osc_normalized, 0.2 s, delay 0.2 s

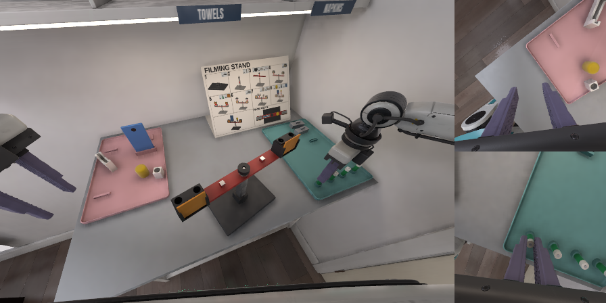R 409 -344 916, 0 0 -100, 53 -85 0, 13. L 300 340 1057, 0 0 -100, 98 -19 0, 45. Base. Head -3 48. Camera 149 -4 1352, 67 -3 -74, -5 -100 0

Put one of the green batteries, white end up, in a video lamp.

[0.002, 0.006, 0.145, 0.000, 0.000, 0.000, 0.87, 0.000, 0.000, 0.000, 0.000, 0.000, 0.000, 0.29, 0.000, 0.000, 0.000, 0.000, 0.000]
